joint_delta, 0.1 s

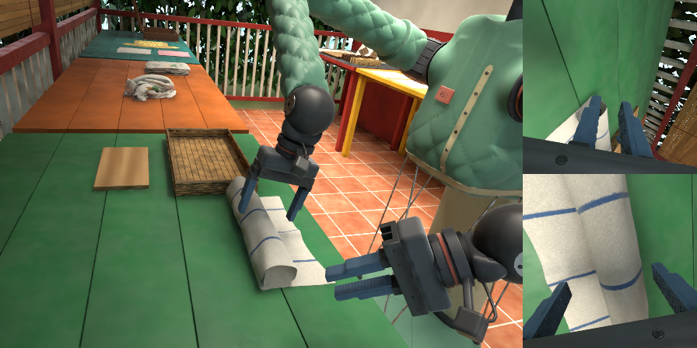R joints 112 3 -119 94 -84 61 0, 753 205 861, 25 -1 -97, 97 -4 25, 95. L joints 66 85 -74 118 80 -27 -85, 744 453 904, 72 -43 -54, 47 -28 84, 22. Torso joints 554. Camera 986 750 1226, -32 -84 -44, -95 31 11

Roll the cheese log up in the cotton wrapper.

R467511532450590547410500 L500500500500500500500500
